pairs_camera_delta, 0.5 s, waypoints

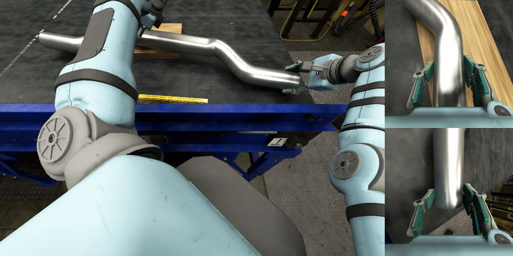R 339 -164 543, -18 -15 97, 20 -97 -11, 61. L -219 -391 660, -57 15 81, 25 -91 34, 62. Camera 435, 0 -52 -86

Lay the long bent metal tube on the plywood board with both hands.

R: position x=-2 y=+5 z=+4 rotation rx=+0.6 ry=+0.0 rz=+0.0 grip=-9 | L: position x=+1 y=+4 z=+8 rotation rx=+2.4 ry=+0.5 rz=-0.5 grip=-9
